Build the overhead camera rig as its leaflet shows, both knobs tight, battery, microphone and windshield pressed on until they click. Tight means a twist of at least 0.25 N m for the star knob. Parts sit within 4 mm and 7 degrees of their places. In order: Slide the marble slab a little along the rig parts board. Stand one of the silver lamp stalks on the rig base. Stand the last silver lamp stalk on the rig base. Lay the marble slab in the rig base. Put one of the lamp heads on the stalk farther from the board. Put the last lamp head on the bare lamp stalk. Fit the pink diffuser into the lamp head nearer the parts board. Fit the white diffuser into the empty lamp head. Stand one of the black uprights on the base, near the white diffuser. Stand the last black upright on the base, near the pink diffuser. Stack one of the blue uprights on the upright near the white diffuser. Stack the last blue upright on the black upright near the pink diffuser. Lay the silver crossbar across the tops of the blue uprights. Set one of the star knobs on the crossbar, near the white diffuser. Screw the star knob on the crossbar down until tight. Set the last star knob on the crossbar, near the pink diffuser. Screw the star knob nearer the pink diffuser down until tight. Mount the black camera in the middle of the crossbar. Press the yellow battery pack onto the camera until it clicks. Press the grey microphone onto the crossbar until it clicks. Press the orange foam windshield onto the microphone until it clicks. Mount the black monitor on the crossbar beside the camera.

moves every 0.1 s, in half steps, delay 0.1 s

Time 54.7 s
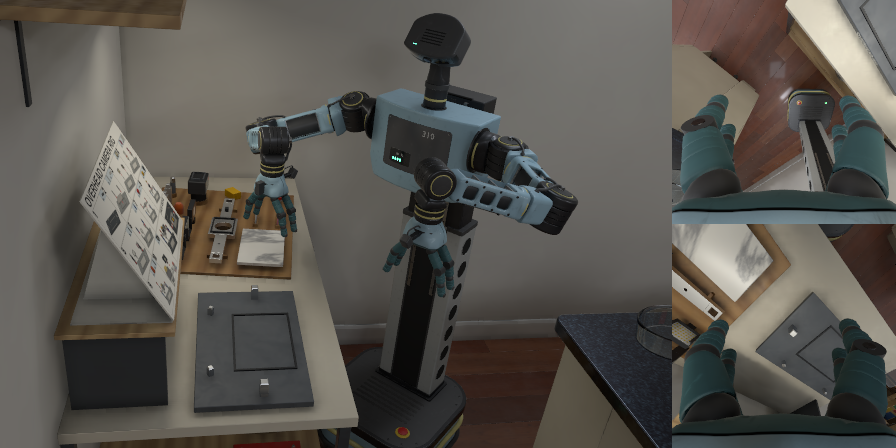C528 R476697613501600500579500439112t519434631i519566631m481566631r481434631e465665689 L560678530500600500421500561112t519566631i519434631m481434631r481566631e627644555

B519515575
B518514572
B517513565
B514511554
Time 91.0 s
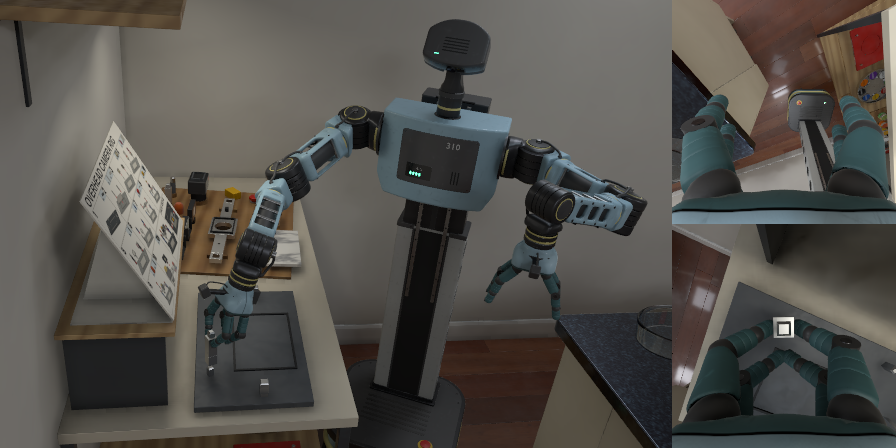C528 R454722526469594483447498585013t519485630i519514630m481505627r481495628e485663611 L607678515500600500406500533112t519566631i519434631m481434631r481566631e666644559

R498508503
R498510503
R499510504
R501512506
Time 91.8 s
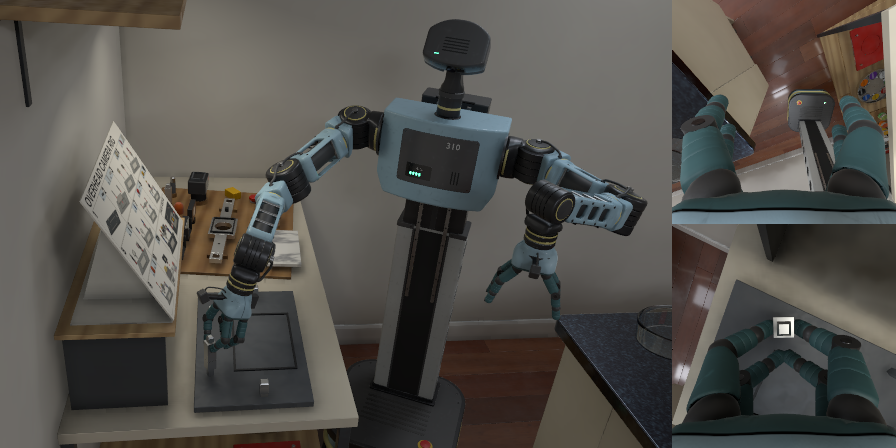C528 R454725526470594482446499584013t519485630i519514630m481505627r481495628e485664611 L607678515500600500406500533112t519566631i519434631m481434631r481566631e666644559

R499508504
hold
hold
hold
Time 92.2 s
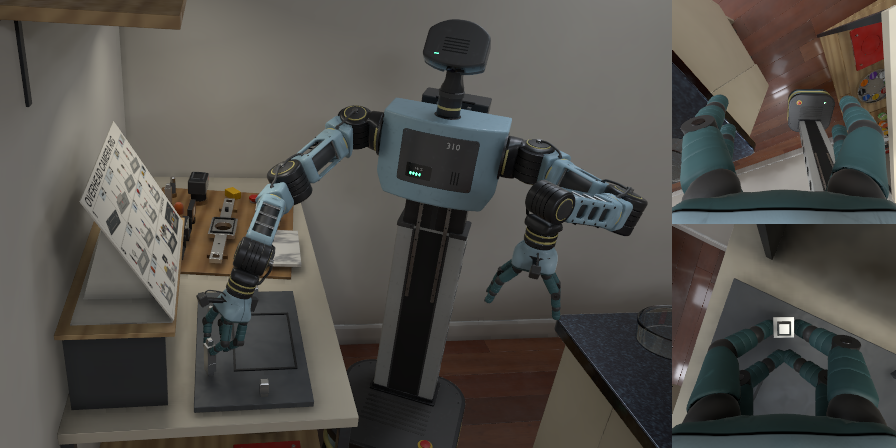C528 R453727526470594482446499584013t519485630i519514630m481505627r481495628e486665611 L607678515500600500406500533112t519566631i519434631m481434631r481566631e666644559

R502500504
R502504504
R501508503
R501510503
R501510503
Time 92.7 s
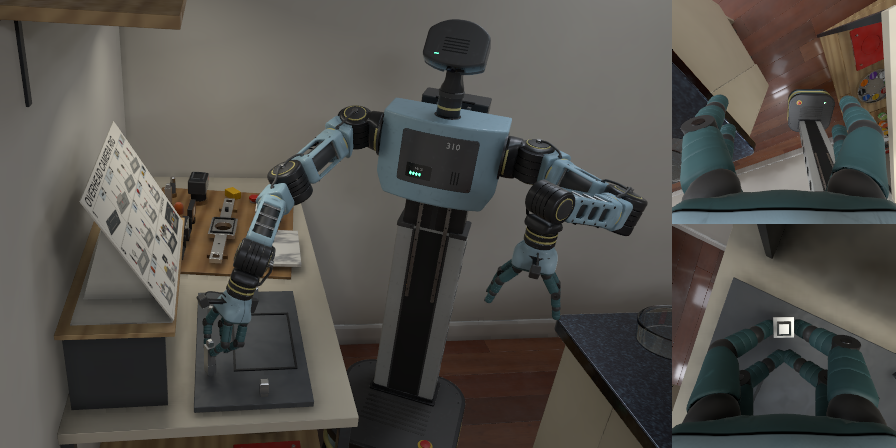C528 R453728526470594482446499584013t519485630i519514630m481505627r481495628e486665611 L607678515500600500406500533112t519566631i519434631m481434631r481566631e666644559

R502510504
hold
hold
hold
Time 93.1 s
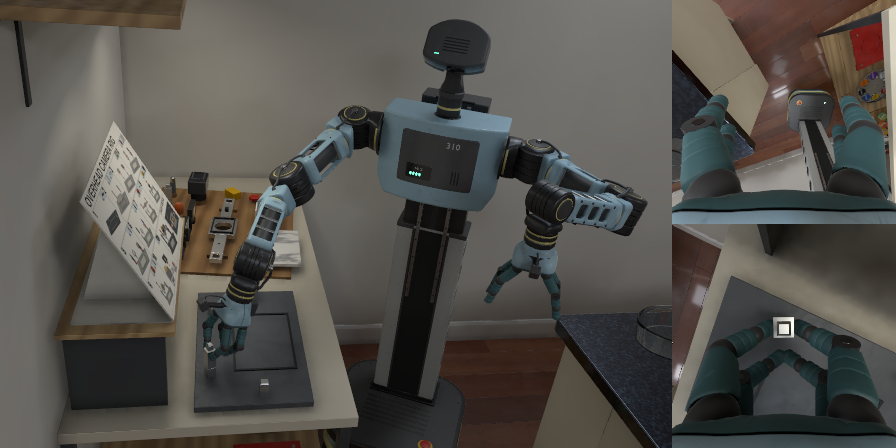C528 R453730526470594482446499584013t519485630i519514630m481505627r481495628e487666610 L607678515500600500406500533112t519566631i519434631m481434631r481566631e666644559

Rt500512495i500479490m500486492r500514492
Rt500501500i500501500m500499500r500499500
Rt500498500i500502500m500502500r500498500
Rt500496500i500504500m500504500r500496500
Rt500490500i500509500m500514501r500487501
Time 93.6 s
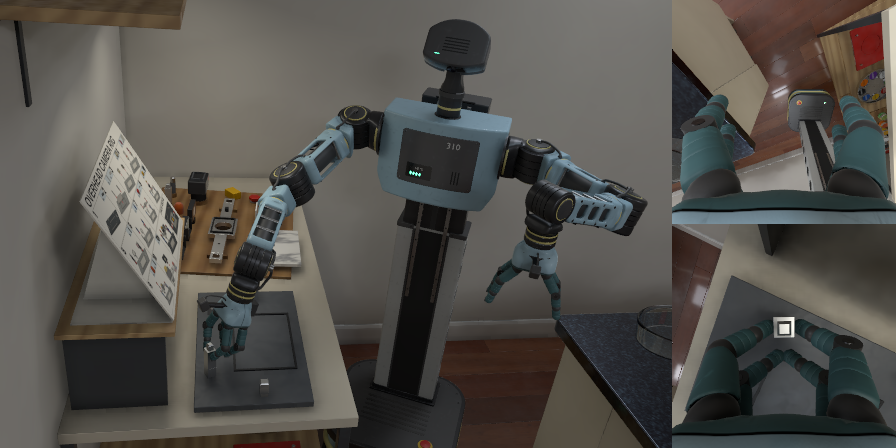C528 R454730526470594482446499584017t519484630i519517631m481506628r481493628e487666610 L607678515500600500406500533112t519566631i519434631m481434631r481566631e666644559

Rt500488500i500510500m500515502r500485502
Rt500493500i500507500m500514502r500486502
Rt500499501m500509502r500491502
Rm500506501r500494501
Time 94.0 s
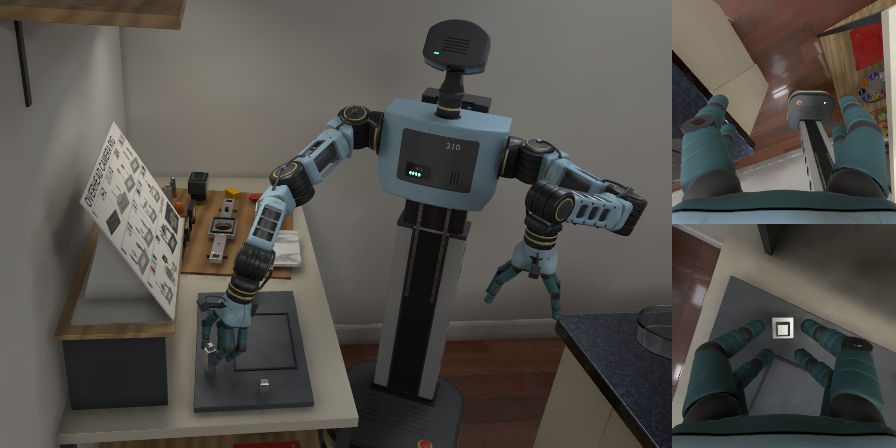C528 R453730526470594482446499584036t519473630i519525631m481520630r481480630e487666610 L607678515500600500406500533112t519566631i519434631m481434631r481566631e666644559

hold
hold
R501486506
R503472507
R504452505
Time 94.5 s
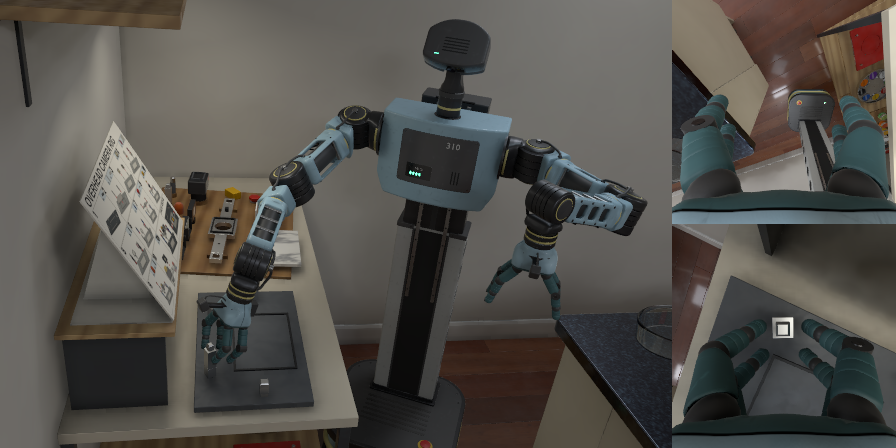C528 R454730526470594482446499584035t519474631i519526631m481525631r481474631e487666610 L607678515500600500406500533112t519566631i519434631m481434631r481566631e666644559

R507440507
R508434510
R510434518
R511444538
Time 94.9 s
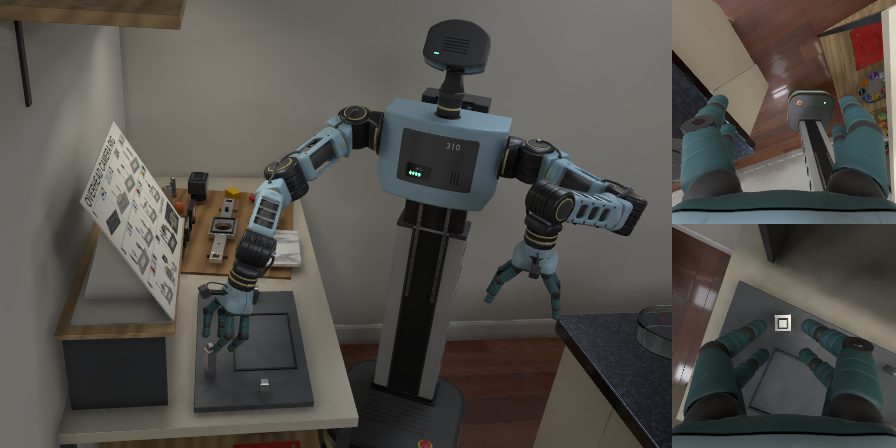C528 R454721526470594482446499584035t519474631i519526631m481525631r481474631e483663612 L607678515500600500406500533112t519566631i519434631m481434631r481566631e666644559

R514454562
R518468586
R520476601
R523480611
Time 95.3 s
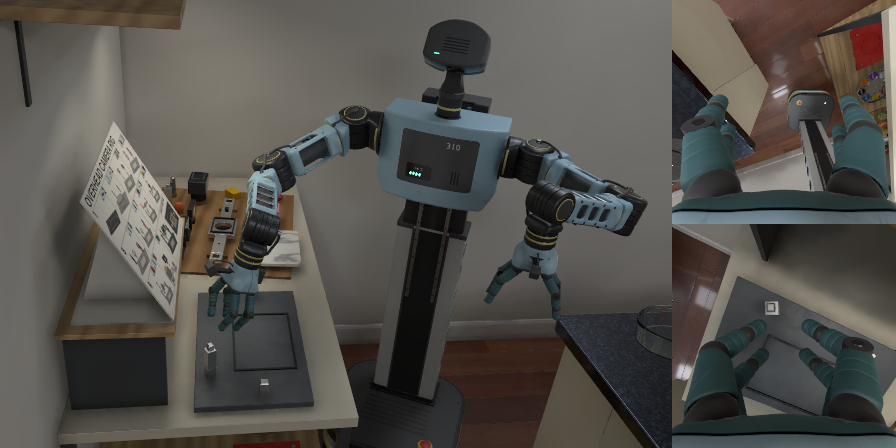C528 R456713534469593481446499584035t519474631i519526631m481525631r481474631e474663622 L607678514500600500406500533112t519566631i519434631m481434631r481566631e666644559

R524482613
R521484614
R518486615
R513486616
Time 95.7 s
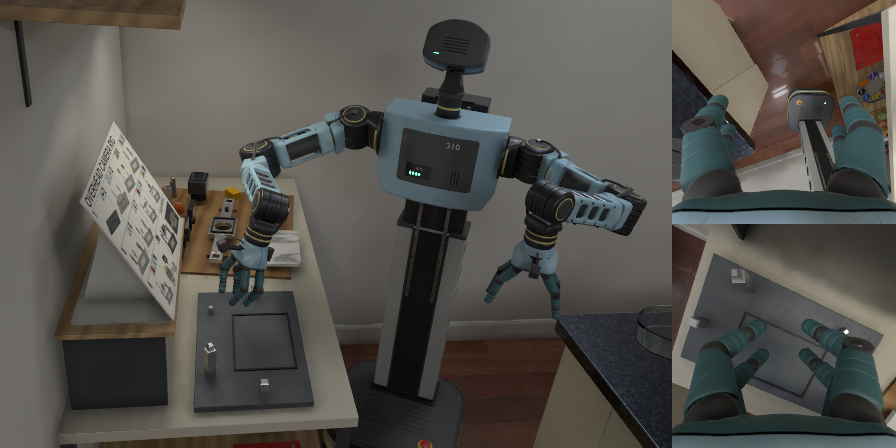C528 R460709553469593481445500584035t519474631i519526631m481525631r481474631e465663639 L607678515500600500406500533112t519566631i519434631m481434631r481566631e666644559

R507488617
R502490618504504498500
R496490617502508497500
R491490616503510495500
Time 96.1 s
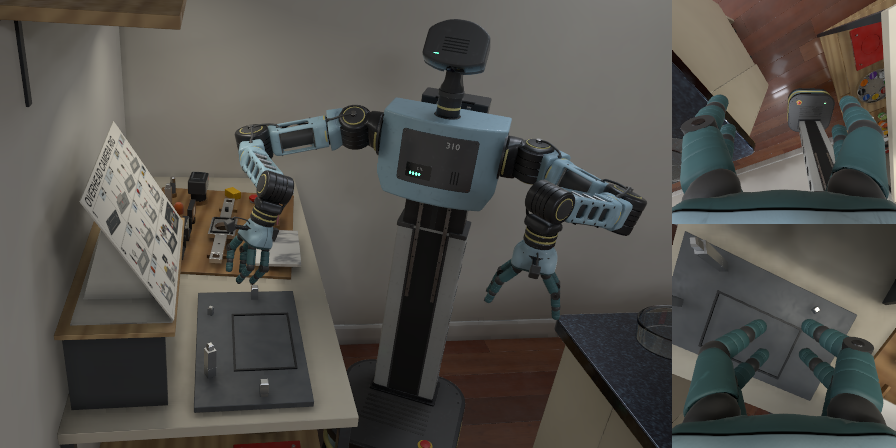C528 R461707572469593481446499584035t519474631i519526631m481525631r481474631e460658657 L607678515500600500406500533112t519566631i519434631m481434631r481566631e666644559

R484492616503512495500
R478492614502514497500
R473492614502514497500
R472492613502514497500
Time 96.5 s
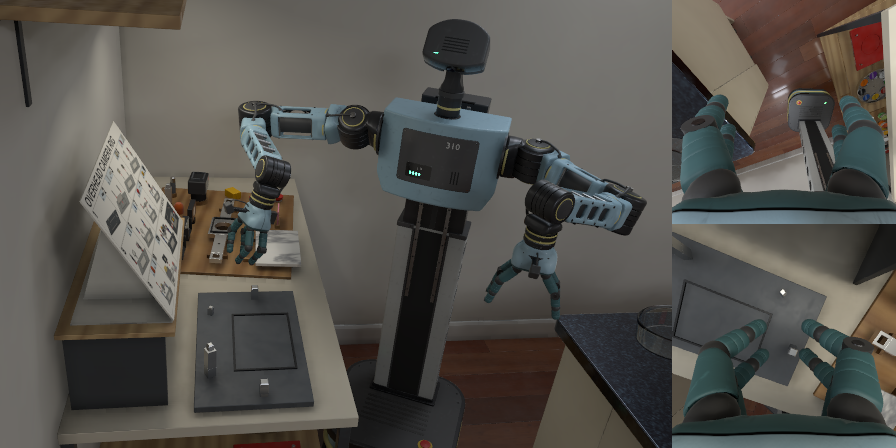C528 R458706591470594483451500587035t519474631i519526631m481525631r481474631e459647675 L607678515500600500406500533112t519566631i519434631m481434631r481566631e666644559

R470492612502512497500e543426592
R468494611502512497500
R468496611501514498500
R470496612501514498500
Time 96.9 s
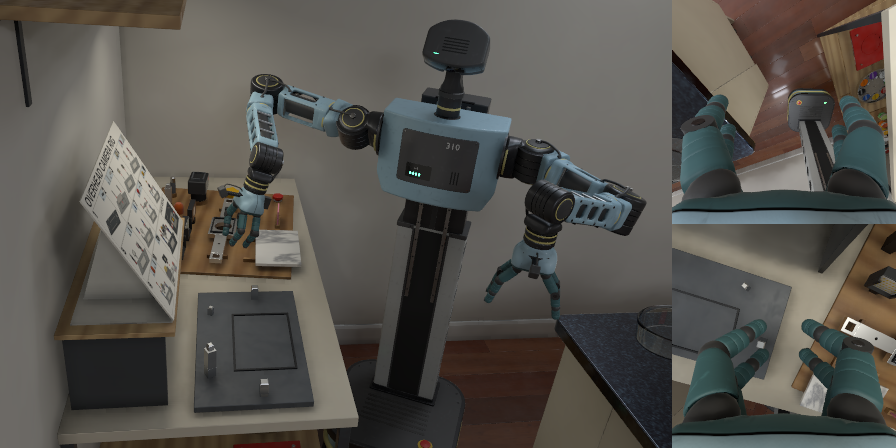C528 R453705610470594486457500590035t519474631i519526631m481525631r481474631e466633692 L607678515500600500406500533112t519566631i519434631m481434631r481566631e666644559

R470496612501514498500
R470494612502512497500
R470494612502512497500
R471494610501512498500
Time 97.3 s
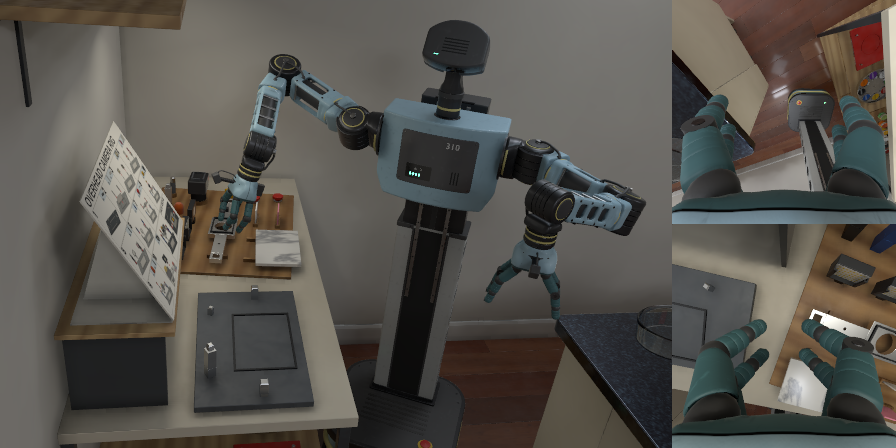C528 R447704628470595488465500594035t519474631i519526631m481525631r481474631e477622704 L607678515500600500406500533112t519566631i519434631m481434631r481566631e666644559

R469494609501512498500e569472545
R469494609501514498500
R467494610501514498500
R464496610503514499500
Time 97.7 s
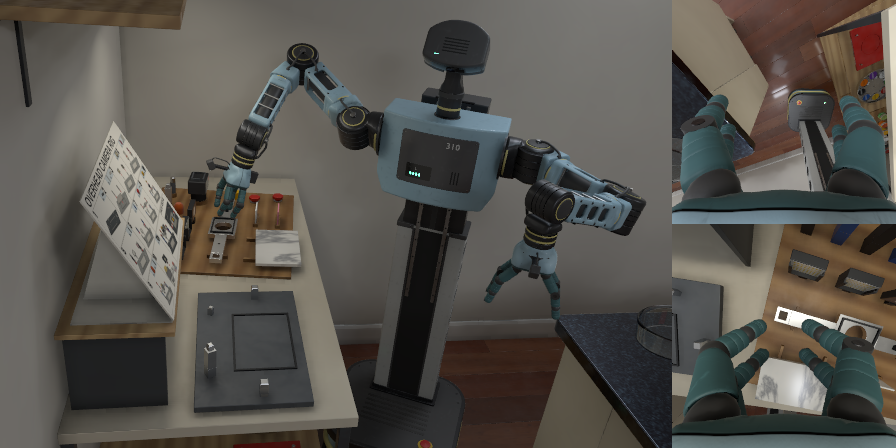C528 R441703647470595491471500596035t519474631i519526631m481525631r481474631e489616713 L607678515500600500406500533112t519566631i519434631m481434631r481566631e665644559

R462496609503512499500
R459496607501512498500e539502521
R456496605501512498500
R451500604501512498500
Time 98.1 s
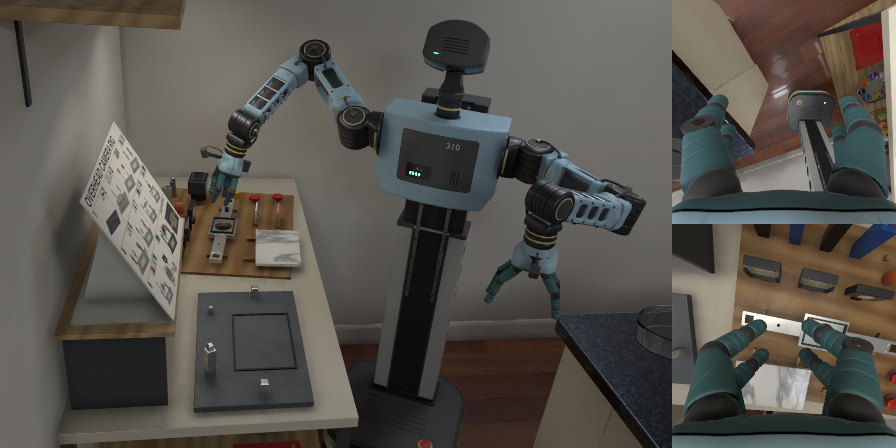C528 R435703663471595493478500597035t519474631i519526631m481525631r481474631e498615717 L607678515500600500406500533112t519566631i519434631m481434631r481566631e665644559

R448502602501510498500
R444502600501510498500
R441502598503510499500t500501499e495526508
R439504597503508499500t500501500i500499501r500501501
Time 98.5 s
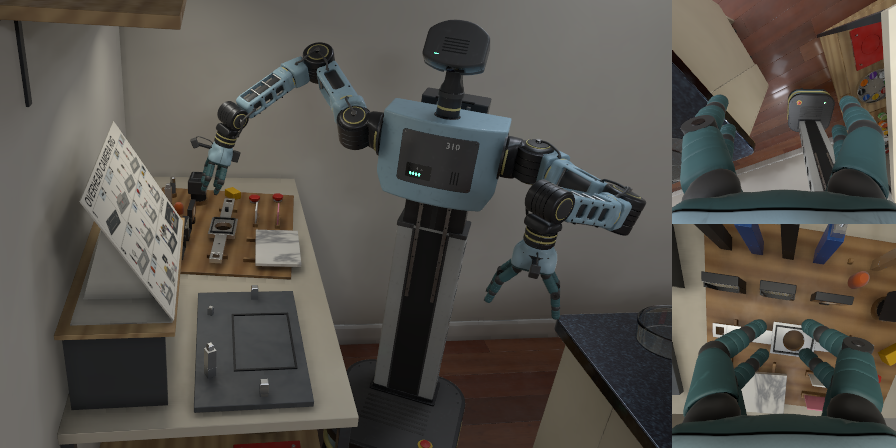C528 R425703682472596495484501599035t519474631i519526631m481525631r481474631e500617719 L607678515500600500406500533112t519566631i519434631m481434631r481566631e665644559

R437504593503508499500i500499500r500500501
R434504591500508500500t500504499i500495499m500495499r500505499
R430504588500508500500t500501500i500499500m500500501r500501500
R429504590502508501500t500499500m500500501
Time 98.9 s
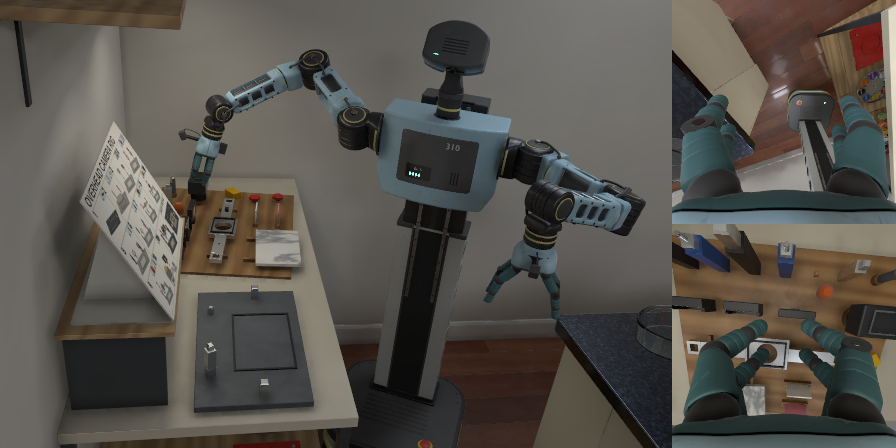C528 R414704697473596497489500599033t519476631i519525631m481525630r481475631e497623720 L607678515500600500406500533112t519566631i519434631m481434631r481566631e665644559

R428506589503508499500m500501501
R432506587503508499500t500499500
R432508582502508501500
R440512573502508501500
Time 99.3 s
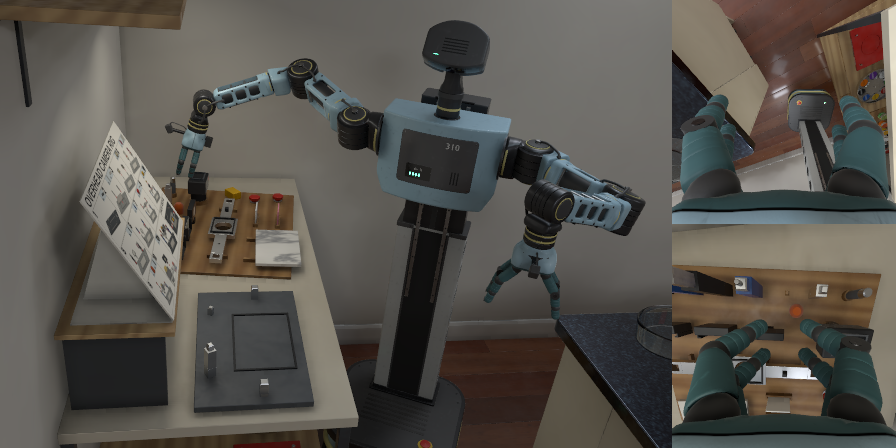C528 R402705712474597498494501600033t519475631i519524631m481525631r481476631e489630717 L607678515500600500406500533112t519566631i519434631m481434631r481566631e665644559

R451518561
R465528546502504501500
R476538532
R486546517
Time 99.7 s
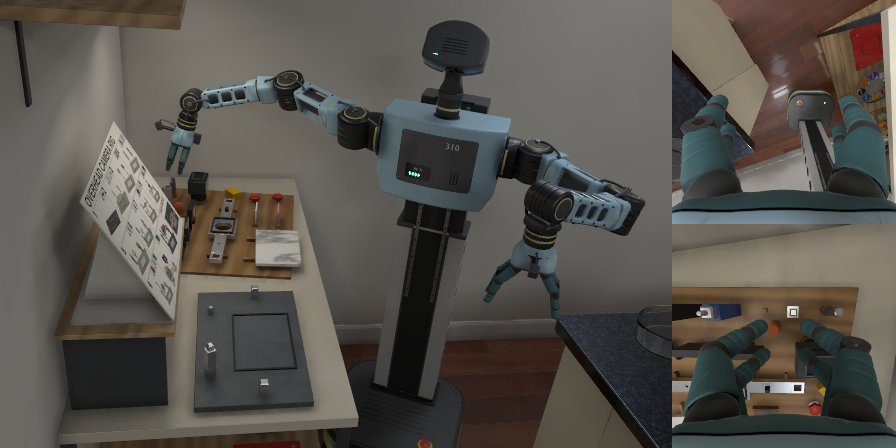C528 R392708723474597498497501600033t519476631i519524631m481525631r481476631e480638712 L607678515500600500406500533112t519566631i519434631m481434631r481566631e665644559

R495550508
R498546503
R501538503
R501524503
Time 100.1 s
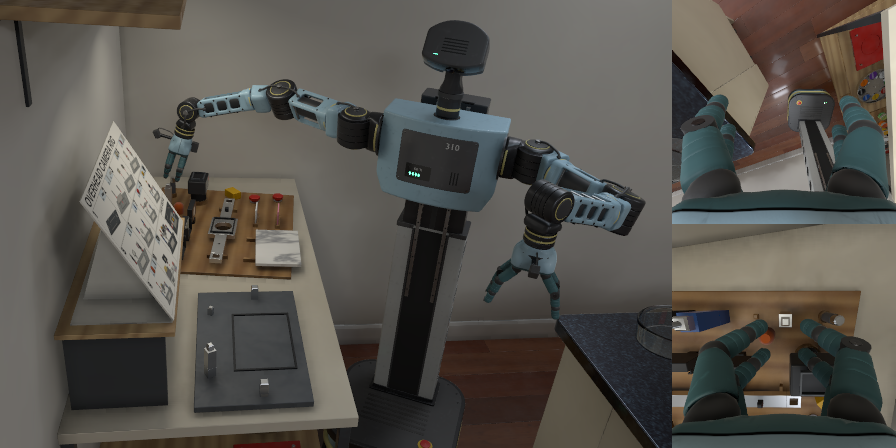C528 R390717725474597499497500600033t519476631i519524631m481525631r481476631e477644709 L607678515500600500406500533112t519566631i519434631m481434631r481566631e665644559

R502510501
hold
hold
hold
